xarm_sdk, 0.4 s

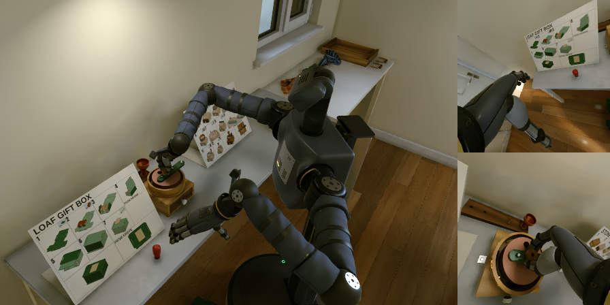R 541 -224 962, -1 1 -100, 43 -90 -1, 21, tips 17 27 125, 24 62 126, 7 64 125, -10 43 56, -22 42 51. L 456 284 1138, 0 0 -100, -98 18 0, 96, tips 15 28 114, 21 -121 114, 4 -122 115, -13 -122 112, -29 -118 91. Base. Camera 545 942 1954, -18 -77 -61, -98 17 7
right.set_servo_cartesian([541.2, -224.1, 962.1, -179.6, 0.1, 25.6])
right.set_gripper_position(185)
right.move_thumb(16.9, 27.2, 124.6)
right.move_index(23.7, 62.2, 125.6)
right.move_middle(6.6, 63.8, 125.3)
right.move_ring(-10.1, 43.4, 55.7)
right.move_little(-22.0, 41.8, 51.0)
left.set_servo_cartesian([455.5, 284.1, 1137.6, -179.8, 0.0, -100.4])
left.set_gripper_position(850)
left.move_thumb(15.3, 27.6, 114.1)
left.move_index(20.7, -121.4, 114.2)
left.move_middle(4.2, -121.7, 115.4)
left.move_ring(-12.8, -121.7, 111.9)
left.move_little(-28.6, -118.0, 91.1)
base.move(0.0, 0.0, 0.0)

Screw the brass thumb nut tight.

right.set_servo_cartesian([539.5, -225.3, 963.9, -180.2, 0.2, 14.5])
right.set_gripper_position(52)
right.move_thumb(17.2, 41.1, 121.1)
right.move_index(22.1, 53.3, 122.8)
right.move_middle(6.0, 57.8, 123.1)
right.move_ring(-10.2, 43.6, 55.4)
right.move_little(-21.3, 41.0, 50.9)
left.set_servo_cartesian([454.6, 284.4, 1137.4, -179.9, 0.0, -100.4])
left.move_thumb(15.2, 27.4, 114.2)
left.move_index(21.0, -121.6, 114.1)
left.move_middle(4.2, -121.6, 115.4)
left.move_ring(-12.9, -121.9, 111.8)
left.move_little(-28.5, -118.1, 91.9)
